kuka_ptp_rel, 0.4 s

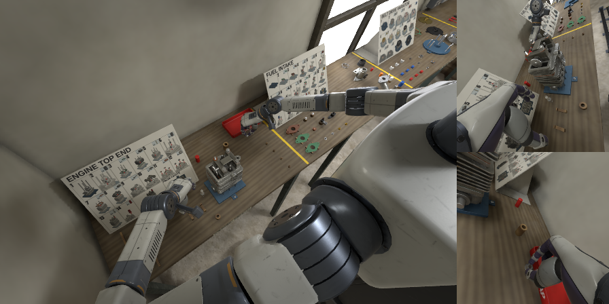R joints 42 26 -70 56 83 -30 -41, 595 -126 52, 3 4 -100, 61 79 4, 2, tips 15 34 124, 16 57 125, 6 45 63, -10 42 56, -21 41 51. L joints 19 72 -55 109 72 -29 -19, 417 297 169, 0 0 -100, -67 74 0, 81, tips 15 2 124, 24 -95 125, 6 -95 125, -10 -40 66, -22 -39 59. Torso joints 938. Base. Camera 88 344 950, 44 -31 -84, -58 -82 0

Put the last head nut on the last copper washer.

R: PTP_REL {A1 2.17, A2 6.11, A3 -1.59, A4 15.15, A5 -12.36, A6 -3.33, A7 18.92}
R: GRIP(0.3)
L: PTP_REL {A1 0.02, A2 0.00, A3 -0.01, A4 -0.11, A5 0.22, A6 0.03, A7 -0.22}
